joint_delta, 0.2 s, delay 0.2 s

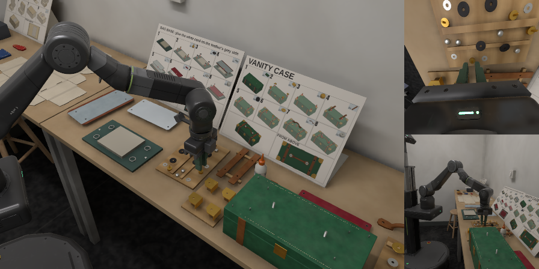R joints 16 62 50 0 68 48, 690 -249 50, 0 0 -100, 90 44 0, 16. Torso joints 426. Base. Camera 312 -955 834, 37 68 -64, 88 -48 0

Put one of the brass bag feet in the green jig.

R498511504500485502500
